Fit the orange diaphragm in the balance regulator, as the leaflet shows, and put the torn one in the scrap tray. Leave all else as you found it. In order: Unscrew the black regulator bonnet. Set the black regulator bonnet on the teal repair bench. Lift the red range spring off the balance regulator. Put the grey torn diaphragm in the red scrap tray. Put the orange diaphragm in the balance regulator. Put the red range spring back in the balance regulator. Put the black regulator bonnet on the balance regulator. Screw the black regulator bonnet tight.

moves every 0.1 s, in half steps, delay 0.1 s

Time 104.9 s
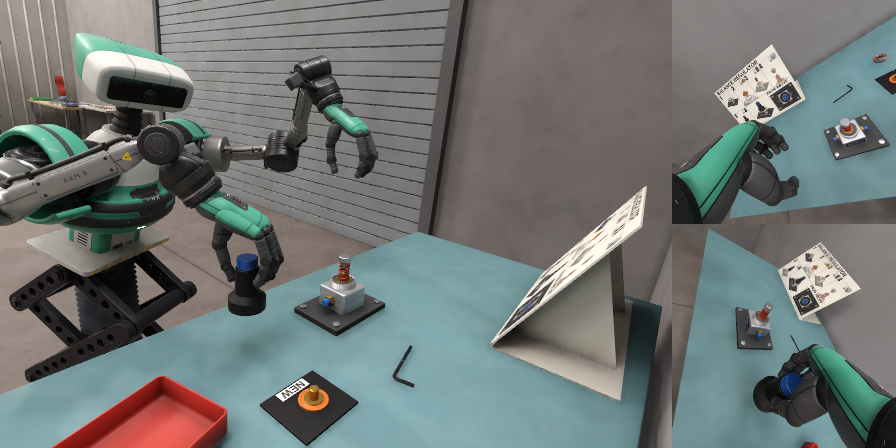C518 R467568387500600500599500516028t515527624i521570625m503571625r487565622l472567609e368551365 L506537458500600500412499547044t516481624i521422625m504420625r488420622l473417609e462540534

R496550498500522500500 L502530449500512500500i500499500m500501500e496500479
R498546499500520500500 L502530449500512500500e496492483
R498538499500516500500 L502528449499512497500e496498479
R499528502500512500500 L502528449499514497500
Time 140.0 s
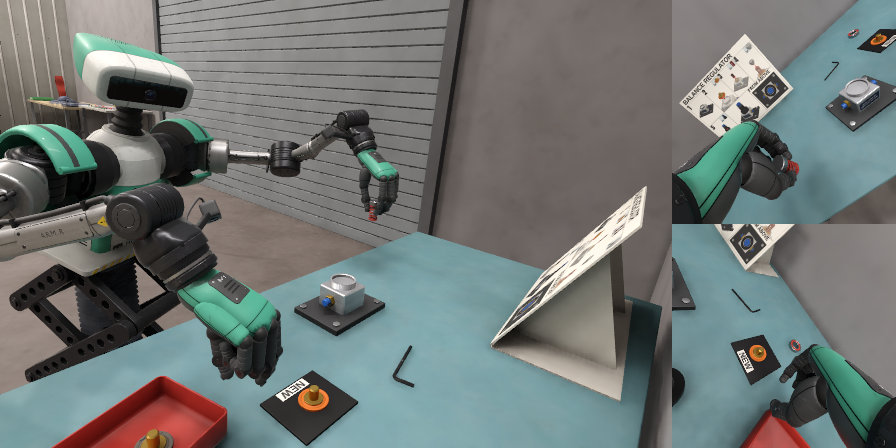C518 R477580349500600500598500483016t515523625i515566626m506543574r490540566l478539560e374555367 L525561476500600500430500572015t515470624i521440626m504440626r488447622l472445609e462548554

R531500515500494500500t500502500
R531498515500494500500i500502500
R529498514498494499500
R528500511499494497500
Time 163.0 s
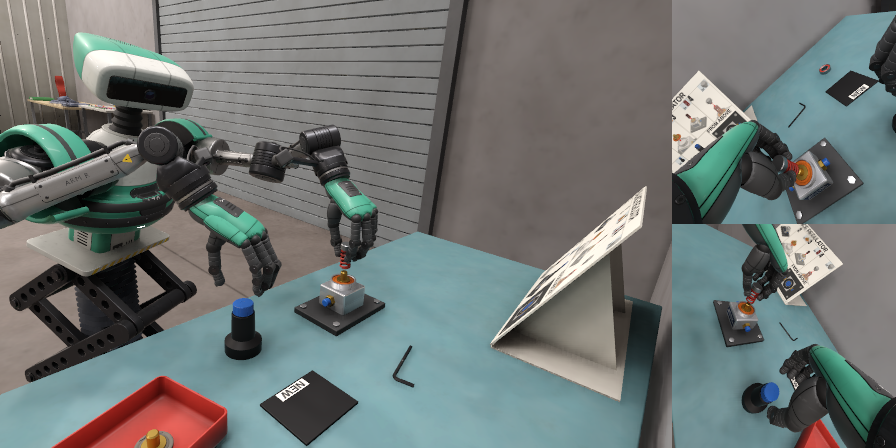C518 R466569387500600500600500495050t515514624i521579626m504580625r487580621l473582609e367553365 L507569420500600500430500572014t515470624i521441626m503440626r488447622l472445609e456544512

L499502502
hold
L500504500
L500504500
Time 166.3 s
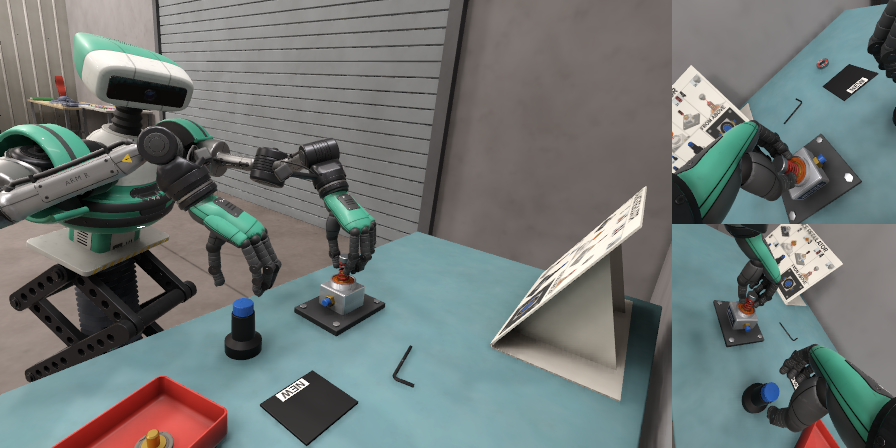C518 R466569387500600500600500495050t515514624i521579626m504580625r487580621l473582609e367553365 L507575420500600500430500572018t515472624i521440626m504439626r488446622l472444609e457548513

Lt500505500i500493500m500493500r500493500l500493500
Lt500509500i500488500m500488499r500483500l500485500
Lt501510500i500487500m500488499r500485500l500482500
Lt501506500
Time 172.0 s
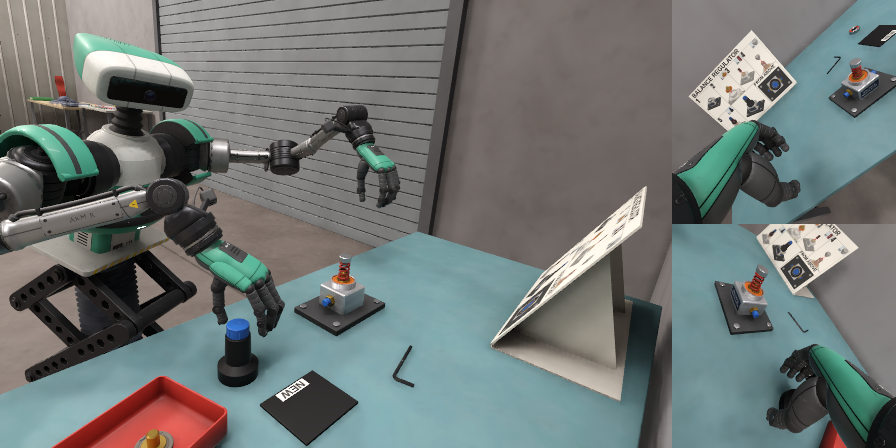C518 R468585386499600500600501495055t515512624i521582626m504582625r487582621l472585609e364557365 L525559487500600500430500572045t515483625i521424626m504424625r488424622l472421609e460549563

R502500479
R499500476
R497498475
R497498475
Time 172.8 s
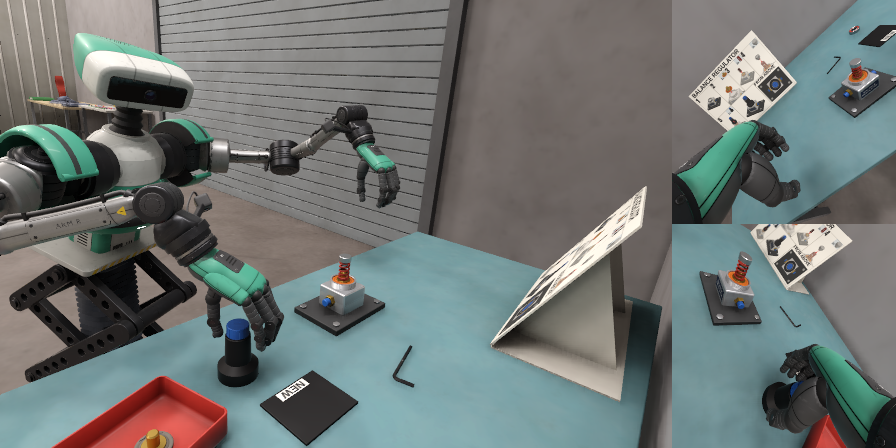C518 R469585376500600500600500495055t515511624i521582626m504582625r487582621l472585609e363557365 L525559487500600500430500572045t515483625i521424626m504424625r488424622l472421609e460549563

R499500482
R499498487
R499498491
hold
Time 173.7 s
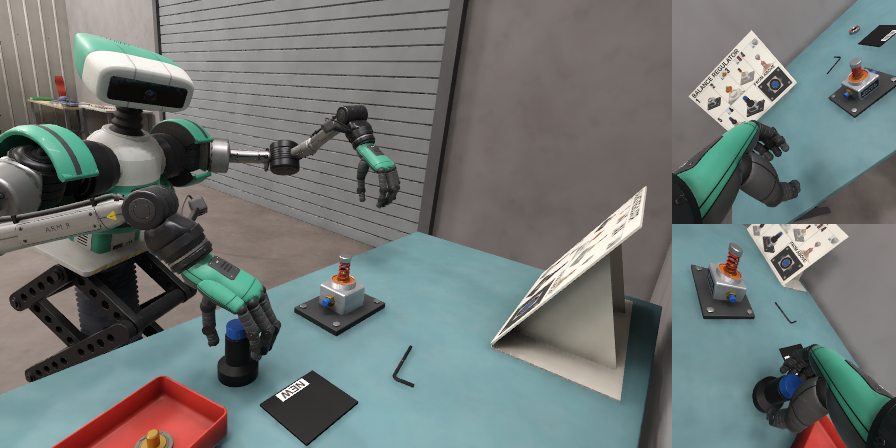C518 R468585372500600500600500495050t515514624i521579626m504579625r487579621l472582609e362556365 L525559487500600500430500572045t515483625i521424626m504424625r488424622l472421609e460549563

Rt500511500i500494500m500490500r500490500l500490500
Rt500503500i500494500m500495500r500495500l500495500
Rt500504499i500496499m500499499r500495500l500494500
Rt502519494i500488497m500495498
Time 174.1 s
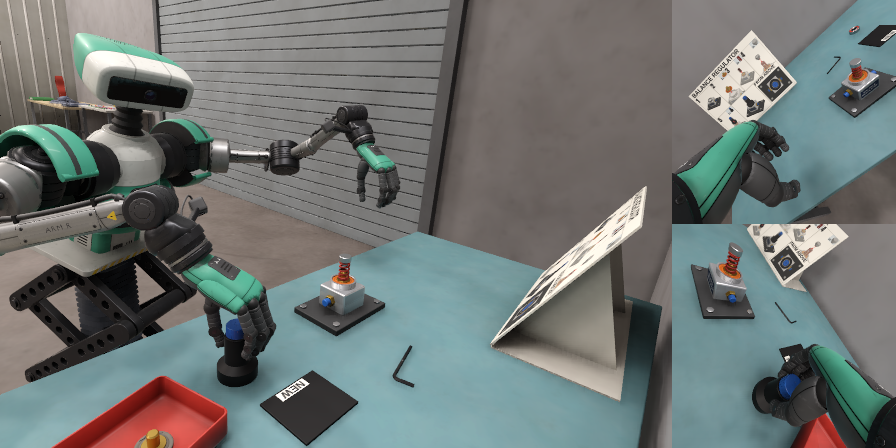C518 R468585372500600500600500495032t515523625i521569626m504570626r487568621l472570609e362556365 L525559487500600500430500572045t515483625i521424626m504424625r488424622l472421609e460549563

Rt503534487i499483494m500492496
Rt503528491i499485496m500492498
Rt502525492i499484495m501490497r500498500l500498500
Ri499483495
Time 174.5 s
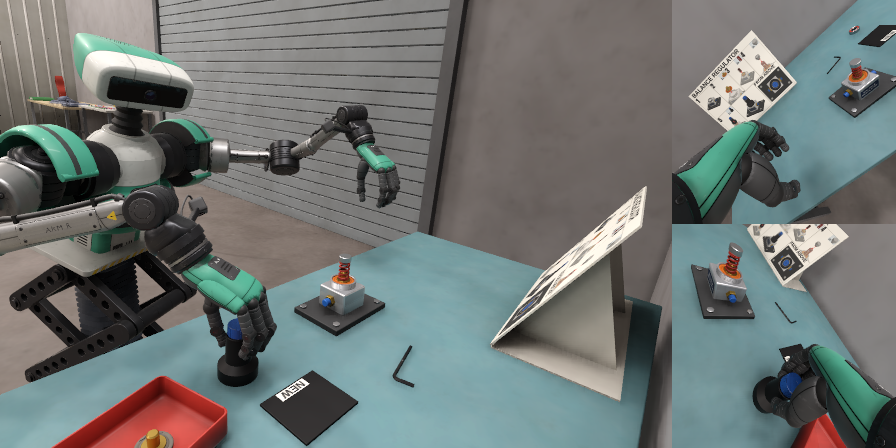C518 R468585372500600500600500495028t515526624i521569625m503570625r487565621l472567609e362556365 L525559487500600500430500572045t515483625i521424626m504424625r488424622l472421609e460549563

Rt502523493
Rt502522493i499485496m501491497
R500494500t502520494i499486496
R500488500500498500500t502519495
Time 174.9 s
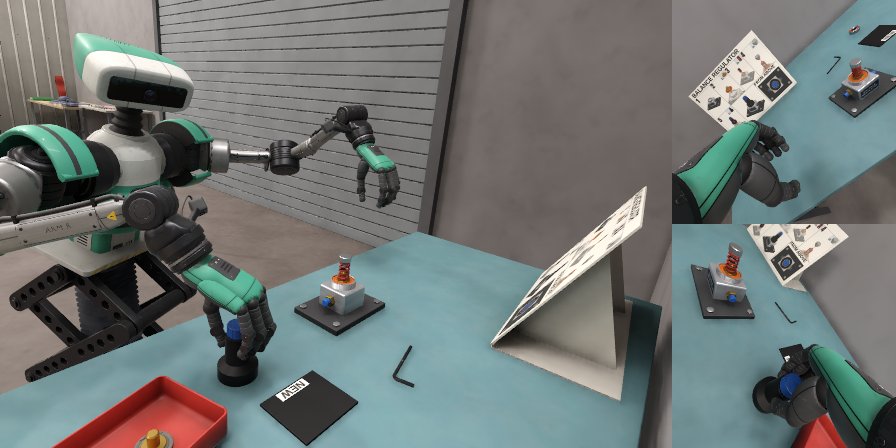C518 R468585372500600500600500495029t515526624i521569625m504570625r487563621l472565609e362556365 L525559487500600500430500572045t515483625i521424626m504424625r488424622l472421609e460549563

R500480500500494500500i499486497m500492498
R499472502500492500500t501519495i499487497
R499462502500492500500t501519495e504488500
R501454503500490500500t502521494
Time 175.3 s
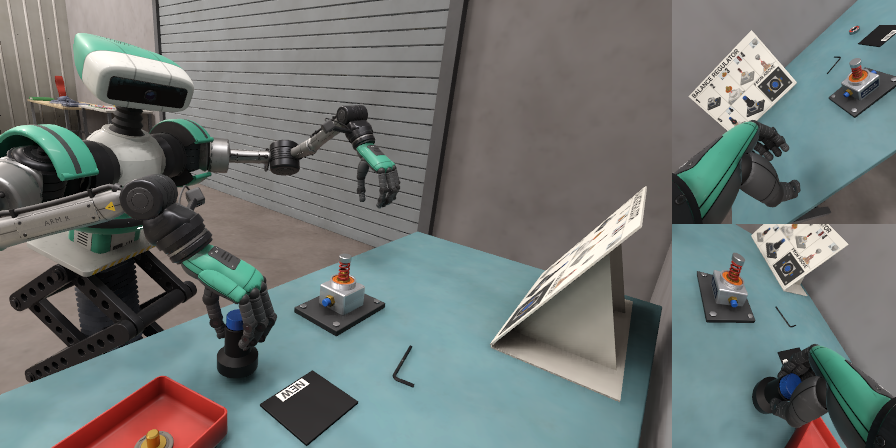C518 R469581372500600500600500499029t515525624i521569626m503569625r487563621l472565609e363556365 L525559487500600500430500572045t515483625i521424626m504424625r488424622l472421609e460549563

R504454506500488500500t502522493i500486496m501492497
R507458509500486500500t502523493
R513462516500484500500t502522493
R517466522500482500500
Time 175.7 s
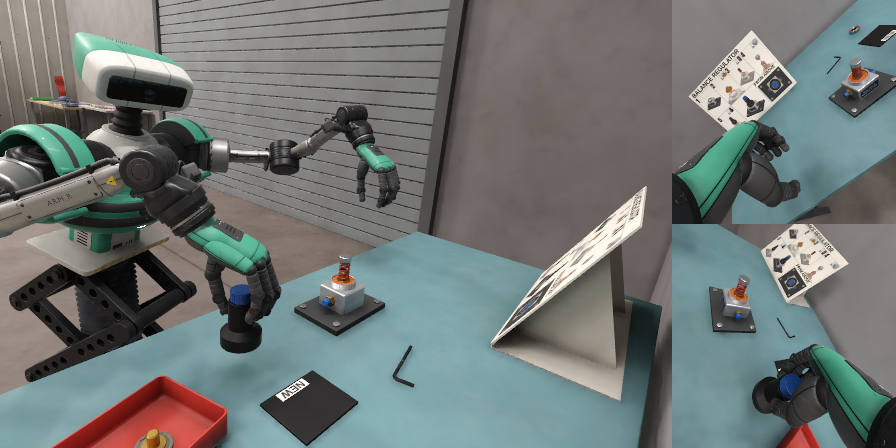C518 R469572373500600500600500507029t515525624i522568626m504569625r487563621l472565609e367554365 L525559487500600500430500572045t515483625i521424626m504424625r488424622l472421609e460548563

R520470530500482500500
R522470531500482500500
R524472531500482500500
R525472534500482500500
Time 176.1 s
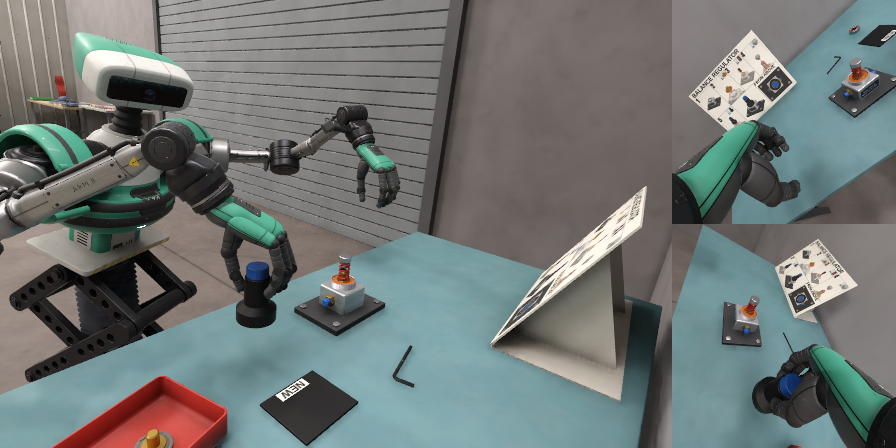C518 R474566379499600500598501521028t515526624i522568626m504569625r487563621l472565609e375553367 L525559487500600500430500572045t515483625i521424626m504424625r488424622l472421609e460548563

R525472534501482498500
R525472534501482498500
R525472534500482500500
R525472534500482500500
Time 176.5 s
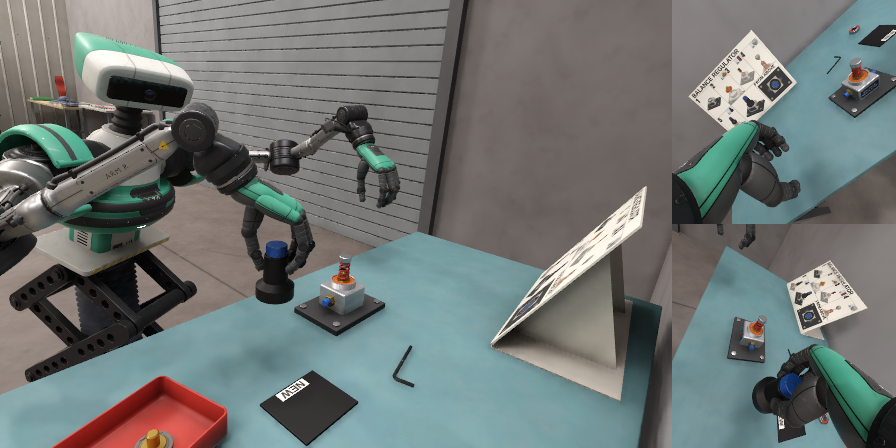C518 R480559387500600500593500536028t515526624i522568626m504569625r487563621l472565609e384552370 L525559487500600500430500572045t515483625i521424626m504424625r488424622l472421609e460548563

R525474534500482500500
R525476534498482499500
R525480534498480499500
R527482535501480498500
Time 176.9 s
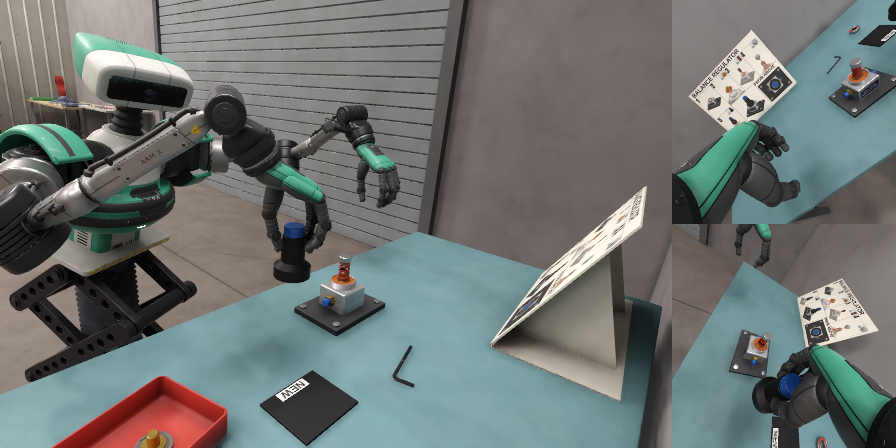C518 R486554394500600500587500548028t515526624i522568626m504569625r487563621l472565609e394549375 L525559487500600500430500572045t515483625i521424626m504424625r488424622l472421609e460548563

R527486535501480498500e536482523
R527490535500480500500e535482525
R528492537500478500500e537484530
R530496538500478500500
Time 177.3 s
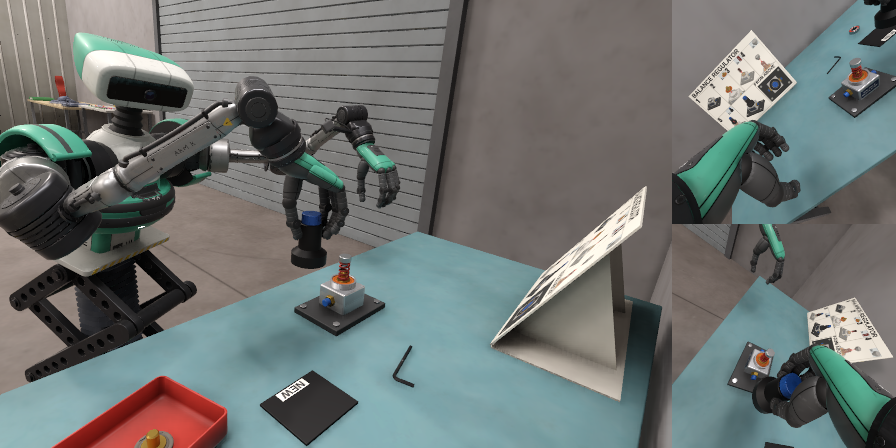C518 R491551401500600500580500560028t515526624i522568626m504569625r487563621l472565609e402546380 L525559487500600500430500572045t515483625i521424626m504424625r488424622l472421609e460548563

R530498538500478500500
R528500537500478500500
R530498538499478497500
R532498539499480497500
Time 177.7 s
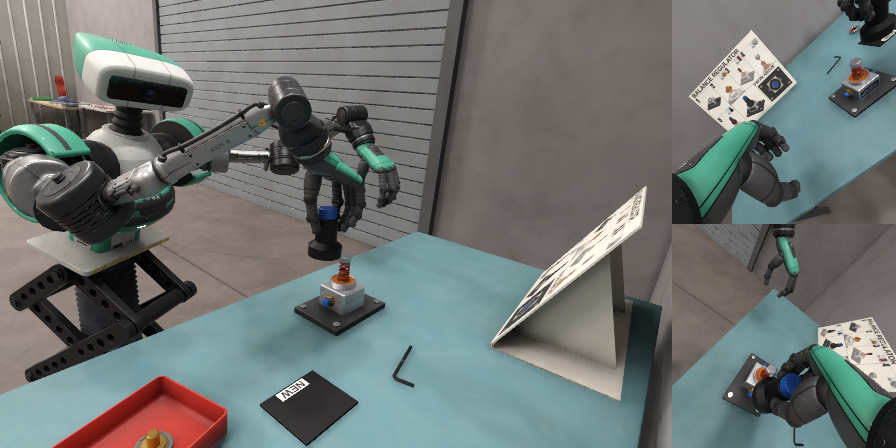C518 R497551409499600500569500573028t515526624i522568626m504569625r487563621l472565609e410543388 L525559487500600500430500572045t515483625i521424626m504424625r488424622l472421609e460548563

R532498539500480500500
R530498538500478500500
R525502534500480500500
R520506525498486499500i498485496m501491497
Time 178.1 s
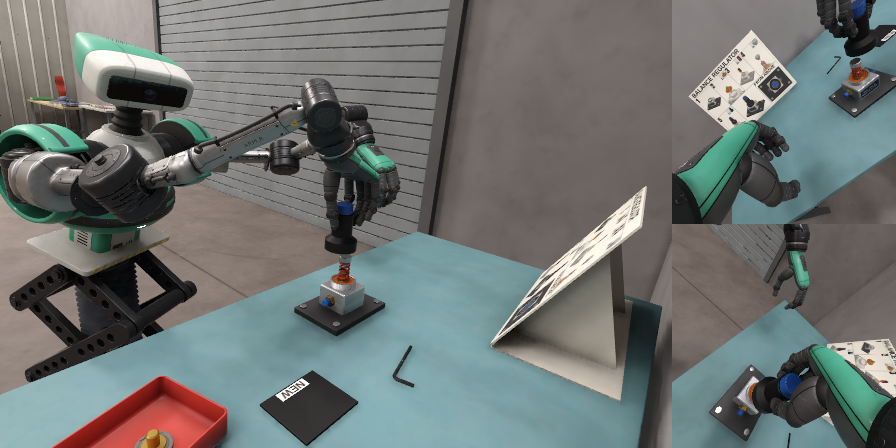C518 R505551418500600500554500584028t515526624i522568626m504569625r487563621l472565609e418537400 L525559487500600500430500572045t515483625i521424626m504424625r488424622l472421609e460548563

R511510515499492497500
R504512506
R500512500500500500500
hold
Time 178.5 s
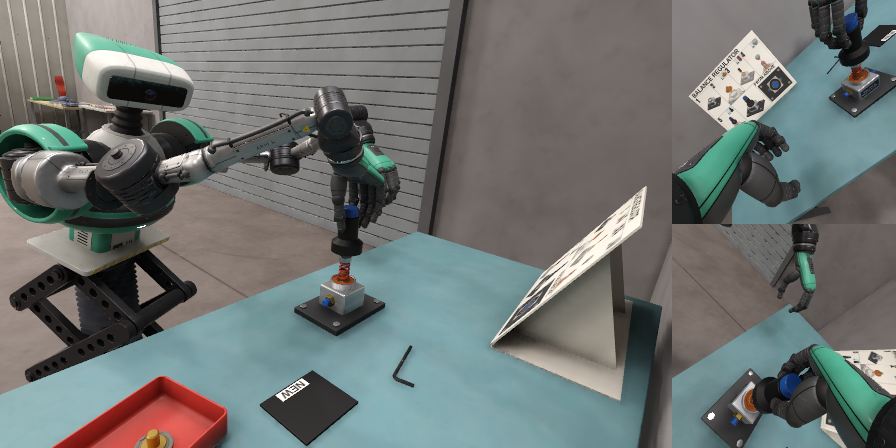C518 R507554421500600500550500587029t515525624i521569626m504569625r487563621l472565609e421536406 L525559487500600500430500572045t515483625i521424626m504424625r488424622l472421609e460548563

hold
hold
hold
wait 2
R497502501
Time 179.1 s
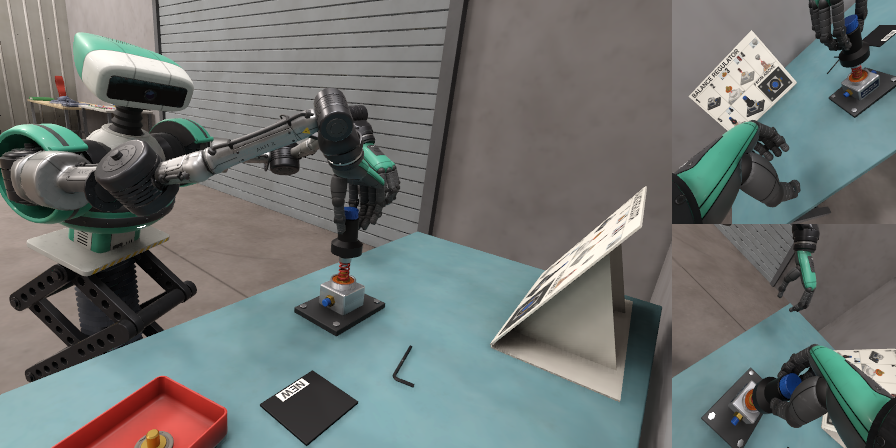C518 R507554421500600500550500587029t515525624i521569626m504569625r487563621l472565609e421536405 L525559487500600500430500572045t515483625i521424626m504424625r488424622l472421609e460548563

R497504501
R498504499
R498506499
R497508501
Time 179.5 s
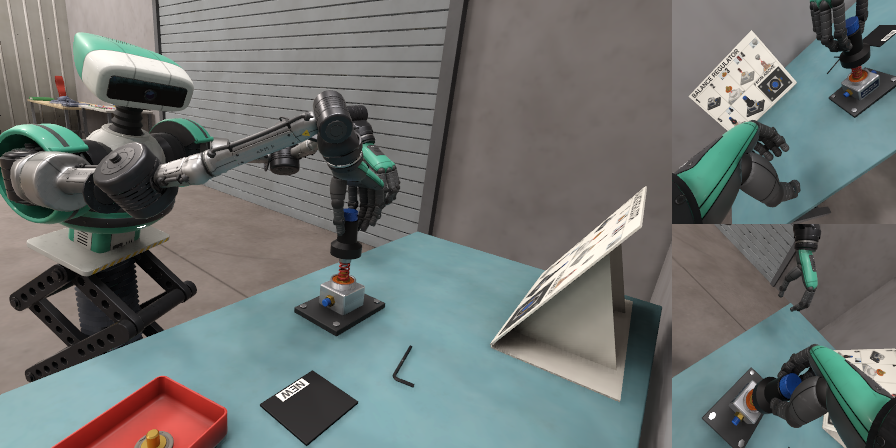C518 R507555421500600500550500587029t515525624i521569626m504569625r487563621l472565609e421537405 L525559487500600500430500572045t515483625i521424626m504424625r488424622l472421609e460548563

R497508501
R500510500
R500510500
R499510502
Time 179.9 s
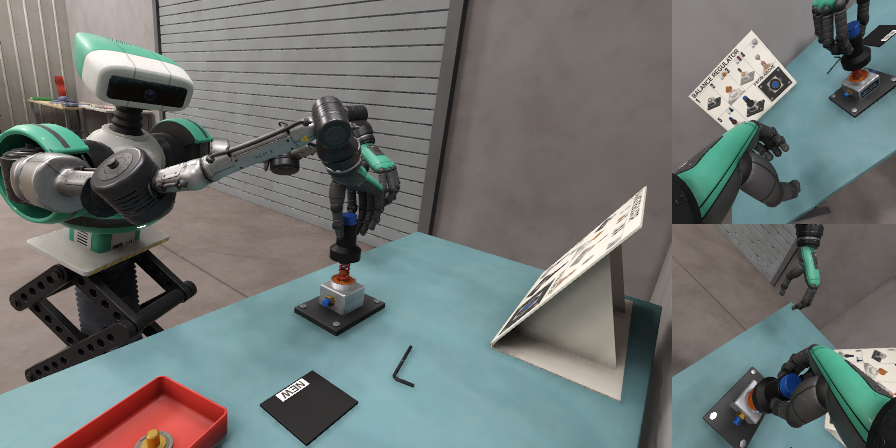C518 R507557421500600500550500587029t515525624i521569626m504569625r487563621l472565609e420539403 L525559487500600500430500572045t515483625i521424626m504424625r488424622l472421609e460548563

R497508501
R498508499
R500510500
R500510500
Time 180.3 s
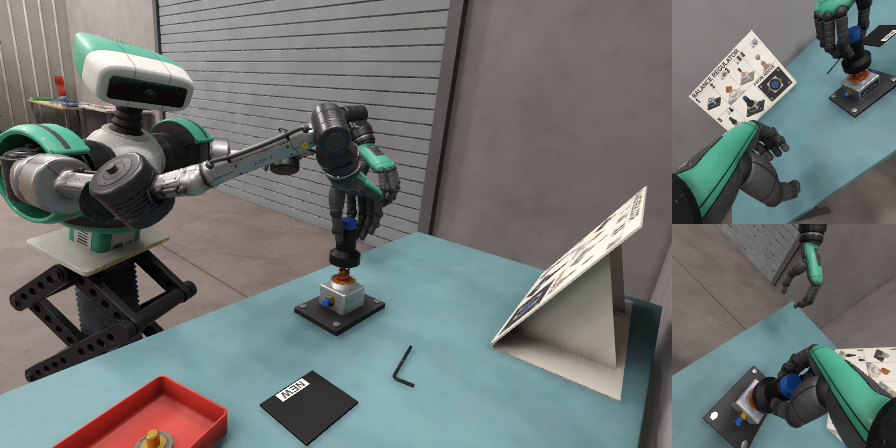C518 R507560421500600500550500587029t515525624i521569626m504569625r487563621l472565609e420541402 L525559487500600500430500572045t515483625i521424626m504424625r488424622l472421609e460548563

R498510499
R498508499
R499508502
R499510502
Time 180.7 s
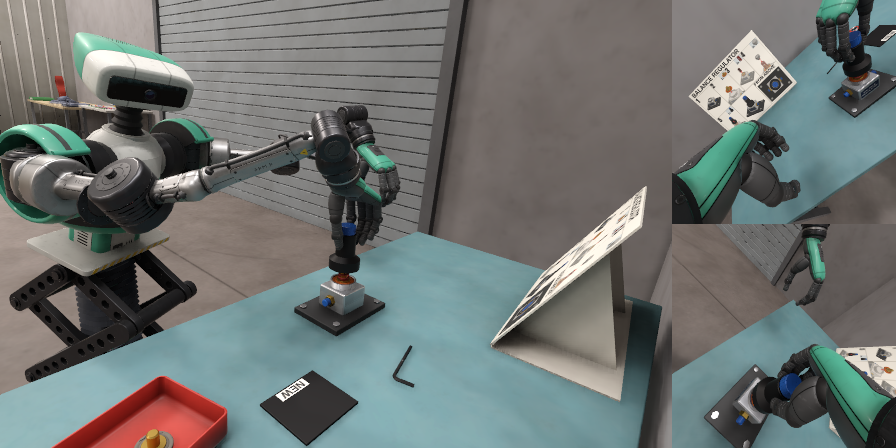C518 R507562421500600500550500587029t515525624i521569626m504569625r487563621l472565609e420543402 L525559487500600500430500572045t515483625i521424626m504424625r488424622l472421609e460548563

R500510500
R500510500
R499508502
R498508499
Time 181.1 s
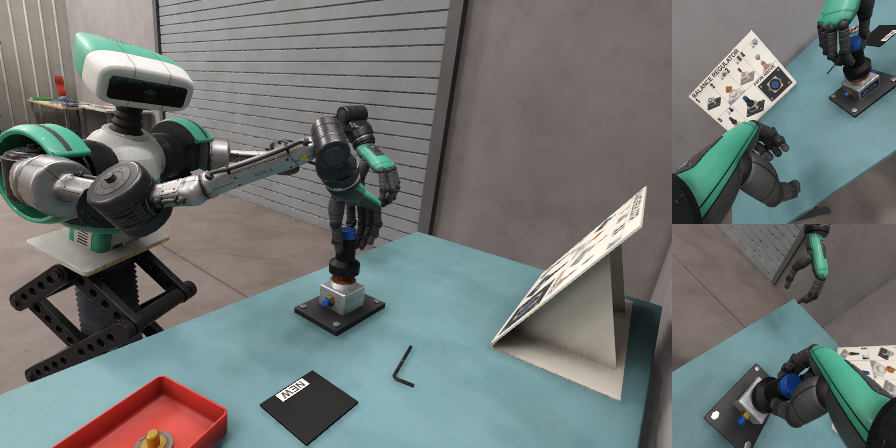C518 R507564421500600500550500587029t515525624i521569626m504569625r487563621l472565609e420544401 L525559487500600500430500572045t515483625i521424626m504424625r488424622l472421609e460548563

R498508499
R498508499
hold
R500502500t502521494
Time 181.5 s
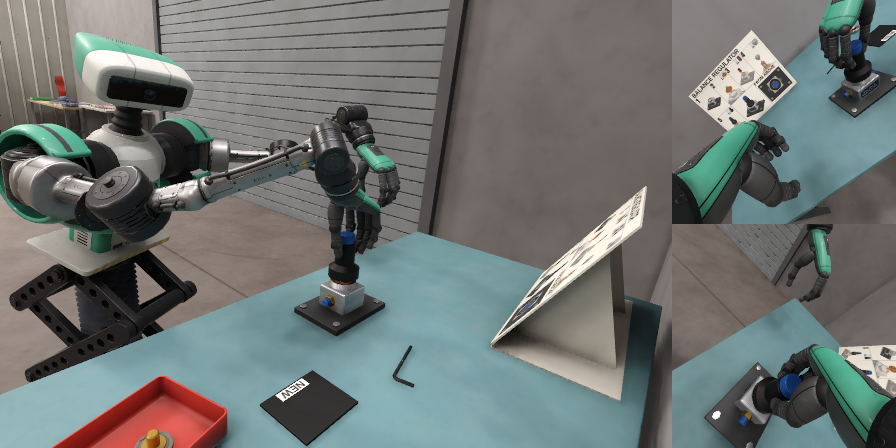C518 R507567421500600500550500587029t515525624i521569626m504569625r487563621l472565609e419546400 L525559487500600500430500572045t515483625i521424626m504424625r488424622l472421609e460548563

hold
hold
hold
Rt501520495i499486496
R498500499
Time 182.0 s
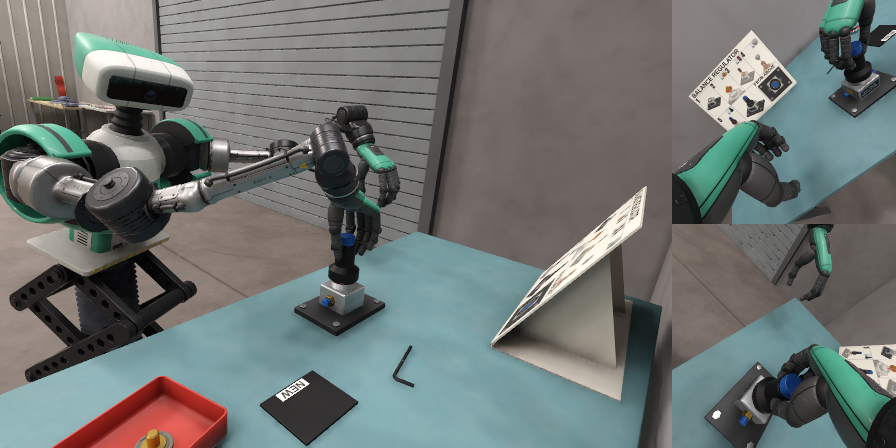C518 R507567421500600500550500587029t515525624i521568626m504569625r487563621l472565609e419546400 L525559487500600500430500572045t515483625i521424626m504424625r488424622l472421609e460548563

hold
R498500499
R500502500t502520494i499487496m501492497
R499504502t502519494
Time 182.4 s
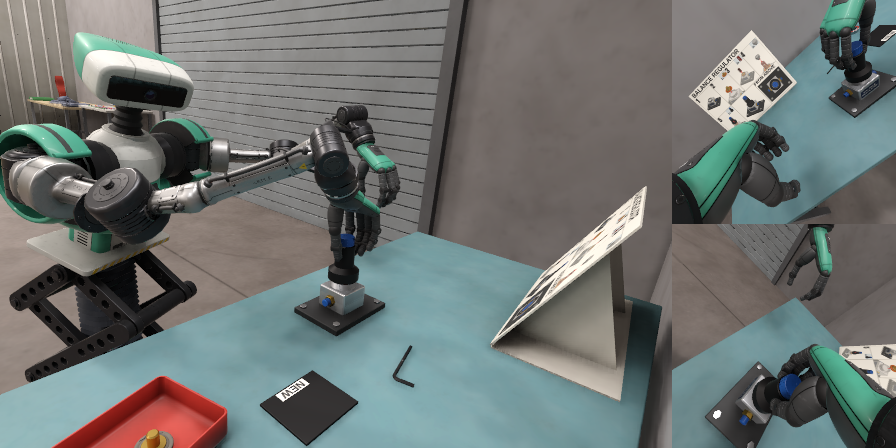C518 R507568421500600500550500587029t515525624i521568626m504569625r487563621l472565609e419546400 L525559487500600500430500572045t515483625i521424626m504424625r488424622l472421609e460548563

Rt502519495i499488497
R498502499t502521494i499487496
R498504499t502525493i499485496m500491497
R500504500t502525492
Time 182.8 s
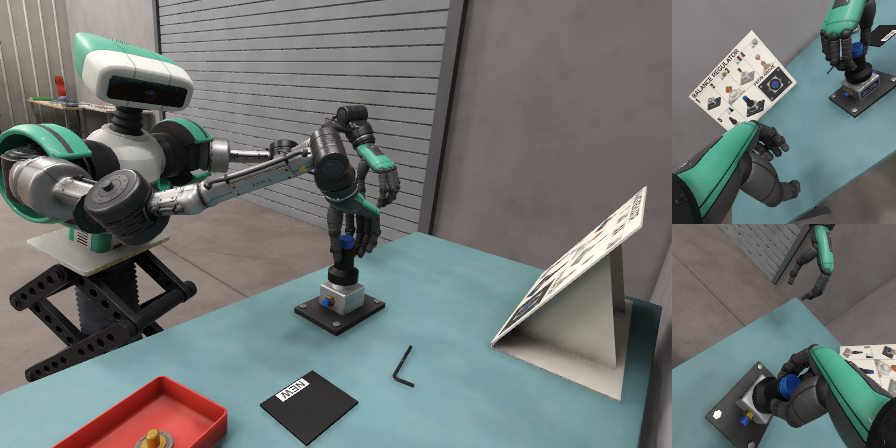C518 R506569421500600500550500587029t515524624i521568625m504569625r487563621l472565609e419547400 L525559487500600500430500572045t515483625i521424626m504424625r488424622l472421609e460548563

R500502500t502526492
R500502500t502524493
R500504500
R499504502t501523493i500485496
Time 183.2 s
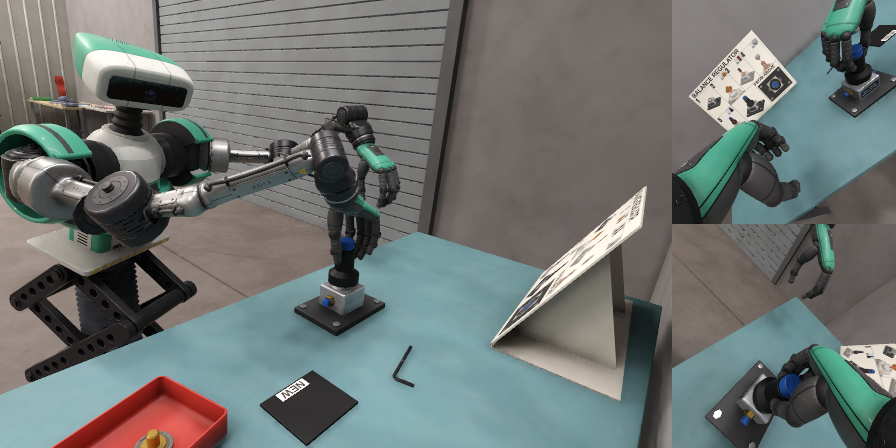C518 R507569421500600500550500587029t515525624i520568626m504569625r487563621l472565609e419548400 L525559487500600500430500572045t515483625i521424626m504424625r488424622l472421609e460548563

R497502501t501521494i500486496m501492497
R497502501t501520494i500487496
R497504501t501519495
R500498500i499488497
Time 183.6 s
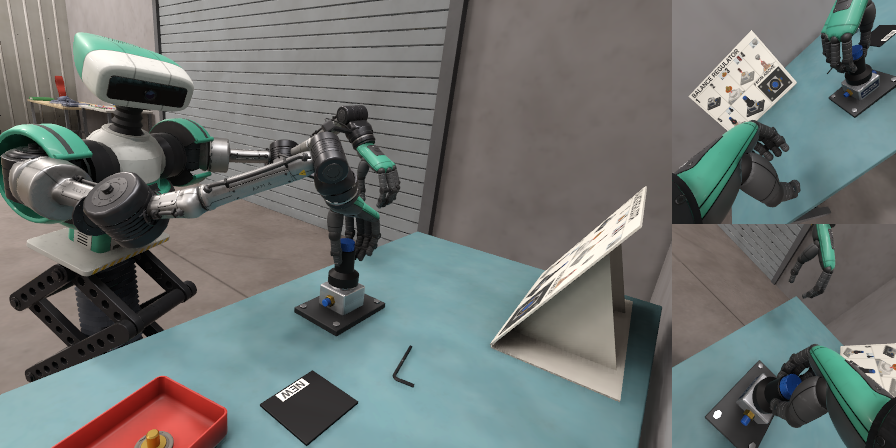C518 R507570421500600500550500587029t515525624i521568625m504569625r487563621l472565609e419548400 L525559487500600500430500572045t515483625i521424626m504424625r488424622l472421609e460548563

Rt502520495
hold
R497498501
hold
hold
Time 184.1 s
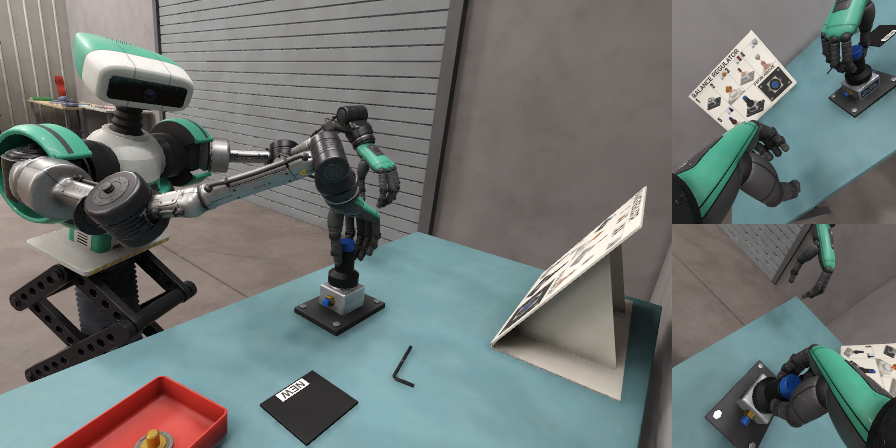C518 R507570421500600500550500587029t515524624i521568626m504569625r487563621l472565609e419548400 L525559487500600500430500572045t515483625i521424626m504424625r488424622l472421609e460548563

R498500499
R500502500
R500502500500508500500
R500502500500516500500
R500502500500526500500
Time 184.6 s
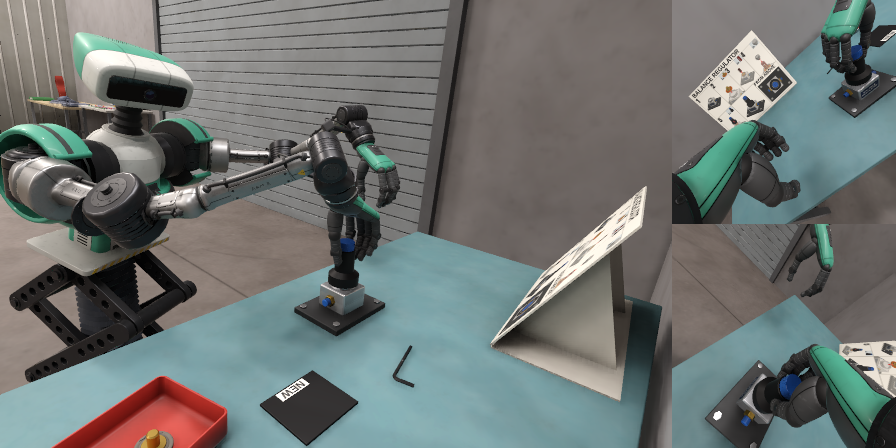C518 R507570421500600500553500585029t514524624i521568626m504569625r487563621l472565609e419548399 L524559487500600500430500572045t515483625i521424626m504424625r488424622l472421609e460548563

R500502500500536500500
R500502500500538500500
R500502500500538500500
R500502500500540500500
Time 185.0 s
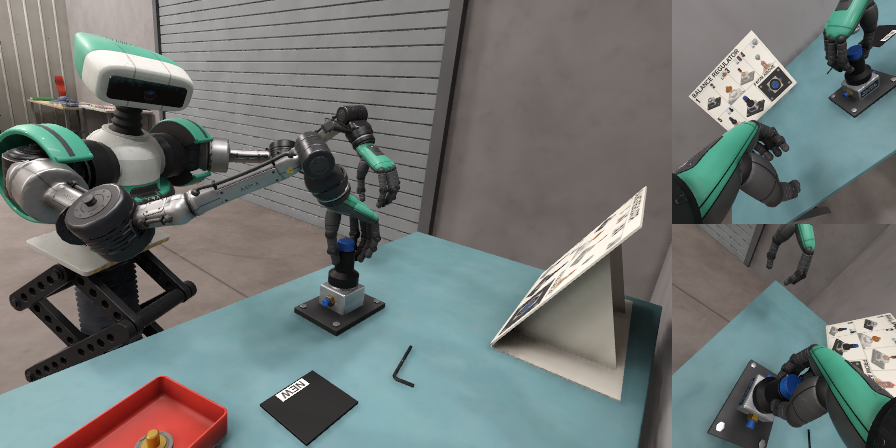C518 R507570422500600500570500571029t514524624i521568626m504569625r487563621l472565609e415552394 L524559487500600500430500572045t515483625i521424626m504424625r488424622l472421609e460548563

R500502500500540500500
R500502500500540500500t504519495m501493498
R500500500500538500500
R500500500500538500500
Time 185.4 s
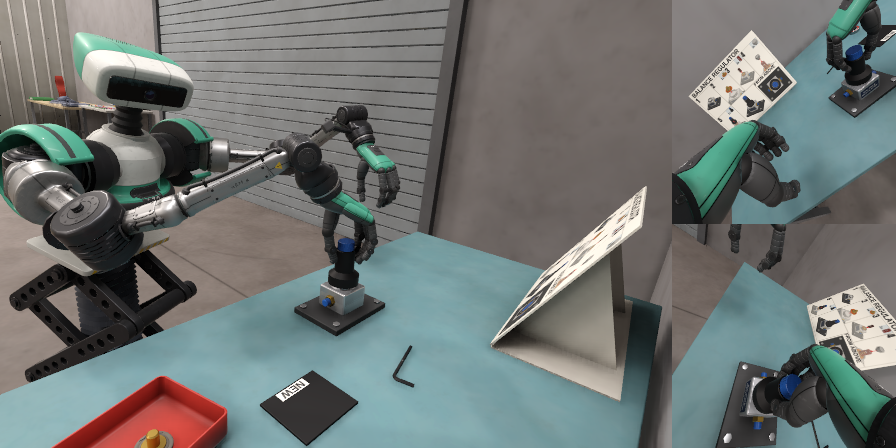C518 R507570422500600500590500544029t514525624i521568626m504569625r487563621l472565609e412554391 L525559487500600500430500572045t515483625i521424626m504424625r488424622l472421609e460548563

R500502500500538500500e491496490
R499502502500538500500
R499500502500538500500t503520494i499487496m500492497
R499500502500538500500
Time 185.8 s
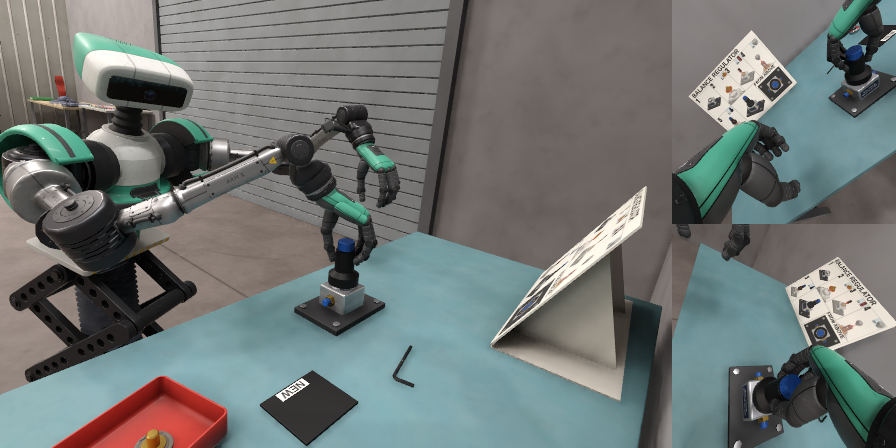C518 R507570422500600500598500521029t515525624i521568626m504569625r487563621l472565609e410554389 L525559487500600500430500572045t515483625i521424626m504424625r488424622l472421609e460548563

R499500502500538500500t504521494
R500500500500538500500t504523493i499485495m501491497
R499500502500538500500t504525492i499484495
R499500502500540500500t504526492m501490497
